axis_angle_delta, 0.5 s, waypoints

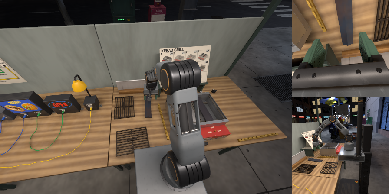R 520 49 191, -1 0 -100, 10 100 0, 72. Base. Head -8 50. Camera 16 156 802, 64 -9 -77, -14 -99 0

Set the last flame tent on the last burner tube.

position: 4.4 0.7 -6.4; rotation: -0.09 -0.24 -0.97 1.9
base: 0.0 0.0 0.0
